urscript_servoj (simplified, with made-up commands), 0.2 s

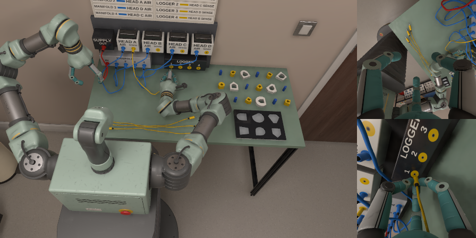R joints 81 31 -120 101 10 -93 -25, 679 -169 927, 99 -3 -10, -10 9 -99, 5, tips 0 -13 146, 11 6 147, -5 2 146. L joints 108 36 -71 105 -112 131 30, 423 133 1170, -1 -18 -98, 100 1 -1, 74, tips 0 44 147, 39 -22 147, -39 -23 146. Torso joints 352. Base. Camera -296 -199 2035, 53 -2 -85, 4 -100 5
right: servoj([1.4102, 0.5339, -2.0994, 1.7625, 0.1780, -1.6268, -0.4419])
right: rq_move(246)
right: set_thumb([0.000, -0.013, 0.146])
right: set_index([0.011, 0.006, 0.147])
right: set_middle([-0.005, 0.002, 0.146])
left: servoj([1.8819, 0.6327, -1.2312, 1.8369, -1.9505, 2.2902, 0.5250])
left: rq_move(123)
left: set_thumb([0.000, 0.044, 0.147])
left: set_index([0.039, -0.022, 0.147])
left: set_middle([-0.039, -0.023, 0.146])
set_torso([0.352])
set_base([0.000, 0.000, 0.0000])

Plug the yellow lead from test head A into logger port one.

right: servoj([1.3879, 0.5234, -2.0900, 1.7435, 0.1578, -1.6577, -0.4214])
right: rq_move(255)
right: set_thumb([0.000, -0.001, 0.140])
right: set_index([-0.001, -0.007, 0.138])
right: set_middle([0.002, -0.001, 0.142])
left: servoj([1.8819, 0.6335, -1.2303, 1.8390, -1.9500, 2.2903, 0.5263])
left: rq_move(122)
left: set_thumb([0.000, 0.045, 0.147])
left: set_index([0.040, -0.023, 0.146])
left: set_middle([-0.040, -0.023, 0.147])
set_base([0.000, 0.000, -0.0001])
